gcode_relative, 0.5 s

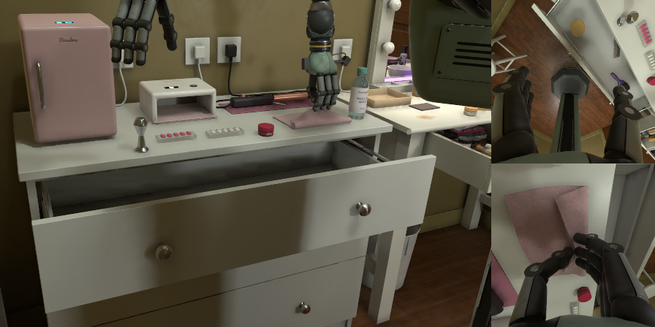R 358 -573 252, -11 9 -99, -73 67 14, 0, tips 0 -9 144, 23 10 146, 0 9 144, -23 10 146. L 561 -4 472, 0 0 -100, 0 -100 0, 126, tips 0 76 145, 23 -74 147, 0 -74 147, -23 -74 147. Camera 116 753 624, 30 -87 -39, -94 -34 4

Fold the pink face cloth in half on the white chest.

T1 G91 G1 X1.1 Y-0.4 Z-0.5 A0.1 B0.3 C0.0 S0.0
T2 G91 G1 X-0.5 Y0.4 Z0.2
